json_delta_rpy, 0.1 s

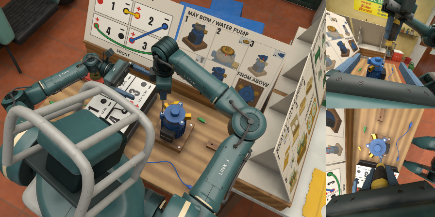R 437 19 309, 1 -1 -100, -90 -43 -1, 29. L 464 129 244, 0 -100 -1, -100 0 1, 110. Base. Camera -98 -231 1163, 48 22 -85, 47 -88 3

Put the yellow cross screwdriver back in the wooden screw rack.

{"right": {"position": {"x": -0.1, "y": 0.0, "z": 0.5}, "rotation": {"roll": 0.0, "pitch": 0.0, "yaw": -0.9}, "grip": 0.00}}
